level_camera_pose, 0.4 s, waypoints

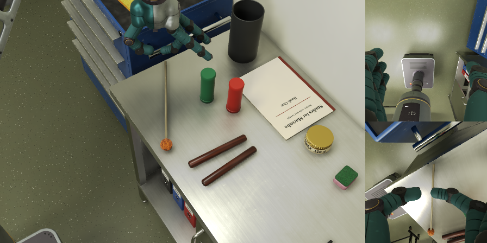R -90 1154 1064, -1 100 -3, 100 1 3, 20, tips 0 -26 208, 37 164 207, 0 23 211, -37 164 207. L -884 952 1013, 0 100 0, 84 0 54, 202, tips 0 120 232, 37 -117 234, 0 -117 234, -37 -117 234. Camera 1605, 0 83 56, 100 1 0
R478789516499600497600501503020t500500500i500500500m500500500r500500500 L279738503500600500584500554202t500500500i500500500m500500500r500500500

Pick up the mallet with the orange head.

R484802519500600500600500503020m500501500r500499500
